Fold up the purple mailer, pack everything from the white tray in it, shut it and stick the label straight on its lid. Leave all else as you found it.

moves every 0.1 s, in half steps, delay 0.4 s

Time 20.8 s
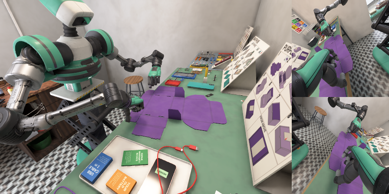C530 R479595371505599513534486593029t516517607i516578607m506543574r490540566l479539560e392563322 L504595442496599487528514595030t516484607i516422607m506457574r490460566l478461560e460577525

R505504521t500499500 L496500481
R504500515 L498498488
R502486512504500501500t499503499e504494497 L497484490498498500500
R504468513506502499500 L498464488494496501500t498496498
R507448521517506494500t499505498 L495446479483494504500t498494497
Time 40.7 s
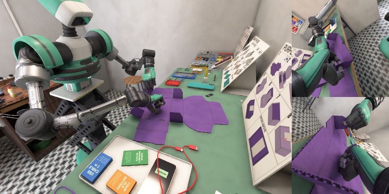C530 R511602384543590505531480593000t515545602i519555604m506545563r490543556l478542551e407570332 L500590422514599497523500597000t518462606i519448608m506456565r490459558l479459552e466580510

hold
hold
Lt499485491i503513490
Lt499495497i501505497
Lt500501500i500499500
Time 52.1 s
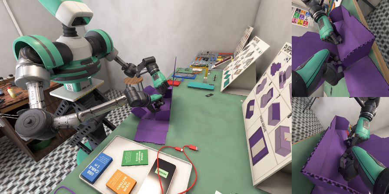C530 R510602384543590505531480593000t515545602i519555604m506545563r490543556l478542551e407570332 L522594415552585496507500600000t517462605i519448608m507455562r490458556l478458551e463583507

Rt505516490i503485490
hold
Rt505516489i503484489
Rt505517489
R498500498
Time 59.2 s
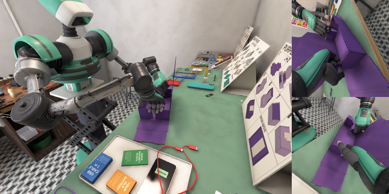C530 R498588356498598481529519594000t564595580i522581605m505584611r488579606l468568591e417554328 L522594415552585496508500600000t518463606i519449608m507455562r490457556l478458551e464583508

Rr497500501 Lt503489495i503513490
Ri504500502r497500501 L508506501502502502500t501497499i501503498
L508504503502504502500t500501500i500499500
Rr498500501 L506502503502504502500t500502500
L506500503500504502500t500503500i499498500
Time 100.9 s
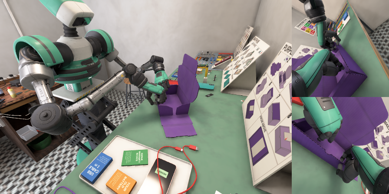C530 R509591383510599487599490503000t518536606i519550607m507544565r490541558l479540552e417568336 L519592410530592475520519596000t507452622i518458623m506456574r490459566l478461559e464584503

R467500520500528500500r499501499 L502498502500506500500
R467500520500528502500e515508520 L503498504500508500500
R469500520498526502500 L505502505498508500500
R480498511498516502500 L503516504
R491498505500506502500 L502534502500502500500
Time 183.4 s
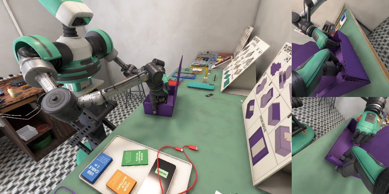C530 R506596379494597476527525593001t516533624i517551622m507545562r490544555l478542550e430557339 L520597411531591472526521594000t507453622i518458622m506456574r490459566l478461559e463585504

Ri499501501
Rt501509498
Rt500508498
R503516492m500499500r500499501l500500501
R503522492m500499501
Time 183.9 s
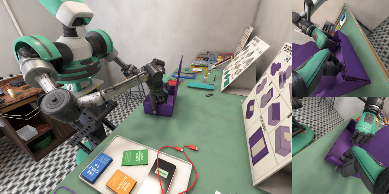C530 R506595379494597478528523593003t515532624i517553623m507546563r490544556l478542551e429557338 L520597411530591472526521594000t507454622i518458622m506456574r490459566l478461559e463585504

R503528492t500507498i500501500
R501532490r500499502
R501530490m500500501l501500501
R502526488506502503500
Ri499502501
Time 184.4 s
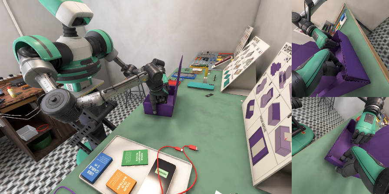C530 R506596379495597478528522593003t515531624i517554623m507545563r490544555l478542551e429557338 L520597411530591472526521594000t507453622i518458622m506456574r490459566l478461559e463585504

hold
hold
hold
hold
hold
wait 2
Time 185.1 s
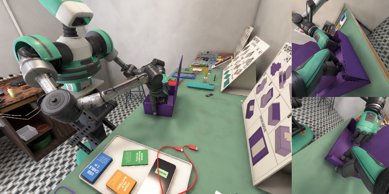C530 R506597379495598479528522594004t515530624i517553623m507545564r490544556l478542552e429558339 L520597411530591472526521594000t507453622i518458622m506456574r490459566l478461559e463585504

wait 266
R501516492
R503510494e499496496
R504504499
R504500501502502502500 L500526500503498504500
Rm500500501r500498501 L496478503503482508500
L489426505500464512500
Ri500501500 L476396497492448513500
L459410492486440516500
Ri500499500 L450438485483436518500e465530473
Rt500507499 L448454483481434518500
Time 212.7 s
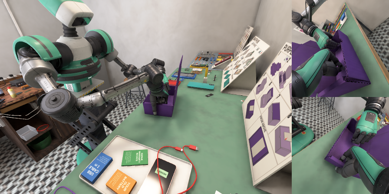C530 R507597379494597478528523593004t515530624i517554623m507545565r490543557l478542552e429557338 L520597411529592474522520596000t507453622i518458622m506456574r490459566l478461559e463585504

L447468477478436515500
L447476475474436511500
L446486469467440502500
L446494465463442493500e430530483
L449506459459446487500e443520504
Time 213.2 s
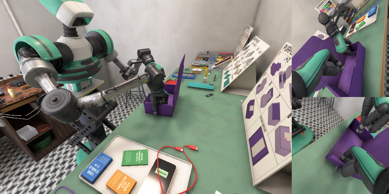C530 R507597379494598479528522593003t515532624i517554623m507545565r490542558l478542552e429557338 L510577409528594478470530591000t507453622i518458622m506456574r490459566l478461559e458589500

L453514457458450480500e451514508
L455520456457452478500e460512497
L457518456459456478500e468510482
L472512470472472484500e480506481
L488504486487488492500e489502490
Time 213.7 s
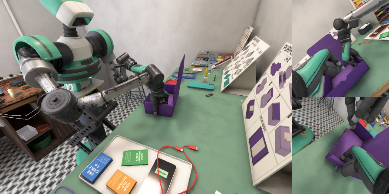C530 R507597379493598479528522593002t515532625i517554623m507545565r490542558l478542552e429557338 L498573401541586469432552552000t507453622i518458622m506456574r490459566l478461559e443597493

L500502500
hold
hold
hold
hold
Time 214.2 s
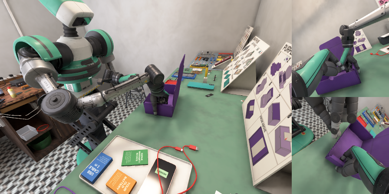C530 R507597379493598479528522593002t515532625i517554623m507545565r490542558l478542552e429557338 L491575392563568462431571514000t507453622i518458622m506456574r490459566l478461559e435599491

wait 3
Lt504503502i499495502
Lt525502502i497471506m500500510r500500502
Lt546484491i496437501m498483538r499498524l501502508
Lt555469476i503414485m497436549r495465551l495488535
Lt548456461i507419473m496402524r493411538l485449542
Lt507457459i509453469m501412486r494407507l479421516
Lt493473473i507481483m502454476r497437479l486437493
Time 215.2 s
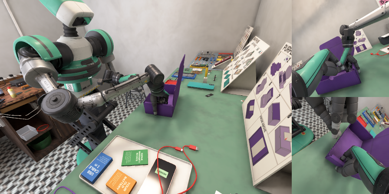C530 R507597379493598479528522593002t515532625i517554623m507545565r490542558l478542552e429557338 L491576393563568462431571514000t508452623i518455624m506457577r490459567l478461559e436599491

Lt495490490i503497497m502490492r500486491l495476489
Lt498503502i497514512m500514511l499494495
Lt497517511i491545525m499558521r502530515l501510507
Lt487530513i492572522m500594493r505576504l508544511
Lt476540506i497568508m502583458r506588466l517572487
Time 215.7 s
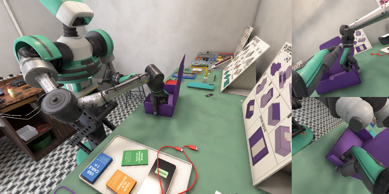C530 R507597379493598479528522593002t515532625i517554623m507545565r490542558l478542552e429557338 L491576393563568462431571514030t561399576i525359600m504350606r483364606l460389595e436599491

Lt470538496i499539498r505558448l515559462
Lt478527495l514525460
Lt488515495i500504499m500502493l504504483
Lt495506497i501503499r500500496l501501494
Rt499505498i500501500 L501502494502502500500t497503498i501505499m500500496l500500497
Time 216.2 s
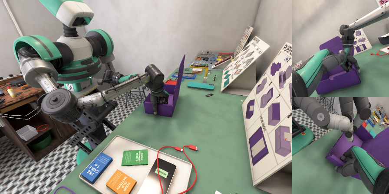C530 R507597379494598479528522593002t515532625i517554623m507545565r490542558l478542552e429557338 L491576393562568462431571514000t545427588i517432629m504447602r488443606l464437601e436599491

Rr500500501l501499501 L505508478504510503500
Rt499504498m500499501 L510512467506518503500
Rt500504499r500499501 L513516465506518503500
Ri500502501r500499501l500500501 L512516469506512501500
Rm500500501 L509518477
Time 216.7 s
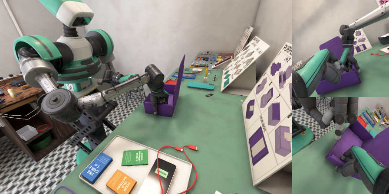C530 R507597379494598479528522593002t515532625i517554623m507545565r490542558l478542552e429557338 L491576392562569462431571515000t522455581i517450625m506457577r490460567l478462561e436599491

Rr500499501 L508516483500502500500
hold
Rm500500501l501500501
hold
L500500500
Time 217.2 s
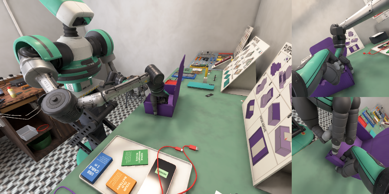C530 R507597379494598479528522593002t515532624i517554623m507544566r490542559l478541554e429557338 L493580385557571459432569525000t521456581i517452625m506457575r490460567l478462560e440598489

hold
L504502499
L508504497
L508508497
L504510499
L500512502i500501500
L500514502
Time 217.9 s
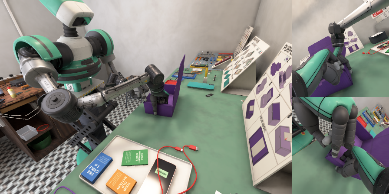C530 R507597379494598479528522593002t515532624i517554623m507544568r490542559l479541554e429557338 L494581384557571459432569525000t521456581i517452625m506457575r490460567l478462560e440598488

L500514500
Ri499503501r500500501
L502512500i500503499
hold
Li500504499
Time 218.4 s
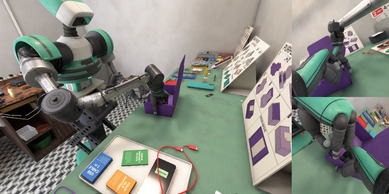C530 R507597379494598479528522593003t515532624i517554623m507544568r490542560l479541555e429557338 L495582383557571458432569525000t521456581i517450625m506457575r490460567l478462560e440598489

hold
Li501505498
L504514501i501506498
L504518501i501505498
L502522500i500504499
L502524498i501506498
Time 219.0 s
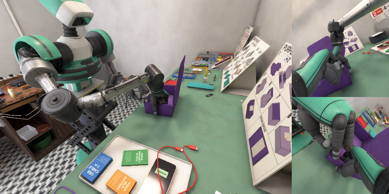C530 R507597380493598479528522593003t515532624i517554623m507544568r490542560l479541555e429557338 L495583383557570458432570525000t521456581i517449625m506457575r490460567l478462560e439598489

L504526499
L506526499
L506528499
L506528499i501509497
L506530499i501510497
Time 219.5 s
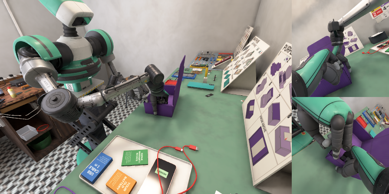C530 R507597379493598479528522593003t515532624i516555624m507544568r490542561l479541555e429557338 L494583383557570457433570524000t521456581i516447626m506457575r490460567l478462560e439598489

hold
Li502512496
Li502514495
Li502515495
L506532499505500505500
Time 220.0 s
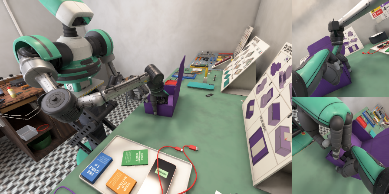C530 R507597380494598479528522593003t514532624i516555624m507544568r490542561l479541555e429557338 L494584384558569457433570524000t521456581i516446626m506457575r490460567l478462560e439598490

L506532499i503515495
Li503517494
Rt501505499
R502498498t501503499i499505501m500500501r500499500l501500501 Li500517493
R502494498t501497500i499510502m500499503r500500502l501499502 Li500518492
R502492498t501492500i499515502m499500505r500500502l501498503 Li499519492
R502490500t500491500i499514501m499500505r500500502l500499503
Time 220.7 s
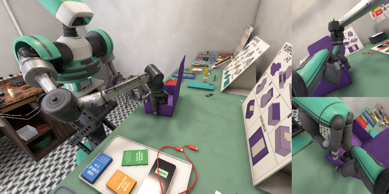C530 R507597379493598479528522593003t514532624i516555624m507544568r490542561l479541555e429557338 L495583384558569457433571524000t521456581i519448626m506457575r490460567l478462560e439598490

R502490498m500500502r500500502 Li503520492
R503490496t500497500i500503500m500500502r500499503 Li504520492
R505472493513504496500m500500501l500500501 L504530499
R506446487530510490500t500499500r500498502 L504524501
R503426478534510488500t500494500i499506500 L505504509505500509500
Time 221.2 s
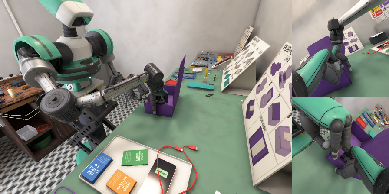C530 R506595380493598479528522593016t515525624i515569625m506544573r490542563l479539558e429556338 L495583383558569457433571524000t521456581i517449625m506457575r490460567l478462560e439598490

R494422471525504493500t500488500i499511500 L509480521506502513500e537490513
R486436456515496496500r500500499 L527460556506506529500i504516492e562480533
R478462437506492499500i500505500 L548444593504512545500i503510495e570472552
R472484422502488500500 L557442615503518555500i499496502
R467492415500486502500 L561446617501520555500
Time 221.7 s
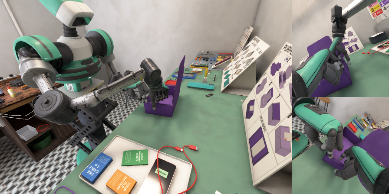C530 R507586378498600494534506594023t515521624i515573625m506543574r490540567l479539559e426556335 L495582384557571457432569525000t521456581i517454624m506457575r490460567l478462560e439598489

R464500408500484502500 L570458610498518548500i499492503
R466510407500484502500 L581470604490516541500i499495502
R467516403500482502500 L589480603487514539500
R467518399500480500500 L593482605485514538500i500498501
R465516398500480500500e486480486 L593482607483514536500i500499500
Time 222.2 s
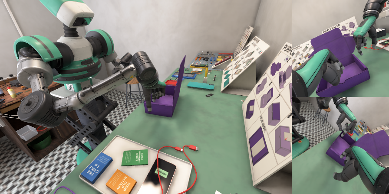C530 R501576362500600501527499596038t515510624i515583626m506543574r490540566l479539559e420553329 L505572405523586455415541534000t521457581i518457623m506457575r490460567l478462560e453592501

R465518400498482500500 L593482605483514534500
R467516403498482502500 L593482605483514534500
R469514403498482502500 L591482603483514536500
R479508431500486502500 L566488577488510527500
R490504466 L531494536
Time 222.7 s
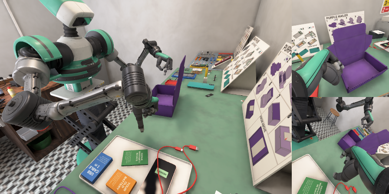C530 R493579337500600501511499599038t515510624i515583626m506543574r490540566l479539559e415550324 L525566431488583445411516543000t521456581i518453624m506457575r490460567l478462560e461583513

L505500507500500502500
hold
hold
hold
hold
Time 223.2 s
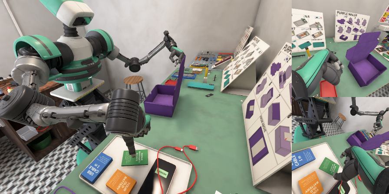C530 R487582318500600501499499600038t515510624i515583626m506543574r490540566l479539559e416546324 L542562452464570439414500551000t521456581i517452624m506457575r490460567l478462560e471573515

R498498502 L500502498
R498496502
hold
hold
hold
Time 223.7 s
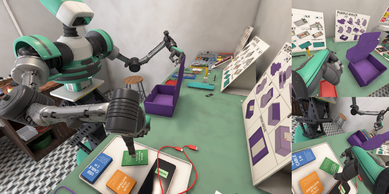C530 R487582318499600501499499600038t515510624i515583626m506543574r490540566l479539559e416546324 L542562451464571439414500550000t521456581i517452624m506457575r490460567l478462560e471574515

Ri500502500
Rt500495501i500507501
Rt500487501i500515500
Rt500481499i500517498
Rt501484498i501514498
hold
Ri500503499
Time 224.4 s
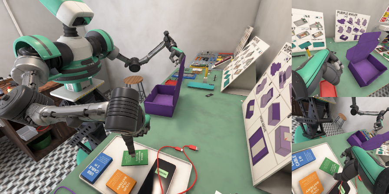C530 R486582319499600500499500600041t515509625i515586626m506543574r490540566l479539559e415546323 L542562451464571439414500550000t521456581i517452624m506457575r490460567l478462560e471574514

Rt500499500
hold
hold
hold
hold
hold
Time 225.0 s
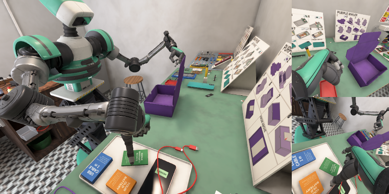C530 R486582319499600500499500600072t515488623i515605624m506543574r490540566l479539559e416546323 L542562451465571439414500550000t521456581i517452624m506457575r490460567l478462560e471574514

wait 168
R498510502t500505501i500490502
R498520502t500510501i500485501
R498526502t500514501i500484495
R498526502i500488490
R498524502500498500500i500495492
R498524500i500498495
R500524500t500500497
R500526500t500503495
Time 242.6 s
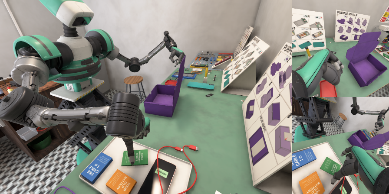C530 R486585319499600501499499600055t515497624i515589624m506543574r490540566l479539559e415547324 L542562451464571439414500550000t521456581i517452624m506457575r490460567l478462560e471574514

R500534502t500505492
R500542502t499504492
R500540500t499504497i500499500
R500528498t500504502i501495500m500500498r500501499l500500499
R498514498t500501498i500500501m500501500r500501500l500500501
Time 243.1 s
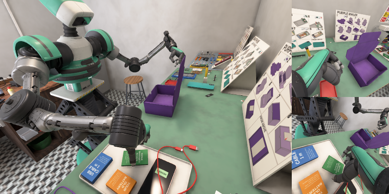C530 R486591319499600501498499600043t516505623i515583614m506543574r490540566l479539559e415550324 L542562451465571439414500550000t521456581i517452624m506457575r490460567l478462560e471574514

R498508500t500500497m500500501l500500501
Rt500500496i499503500m500500501
hold
hold
hold
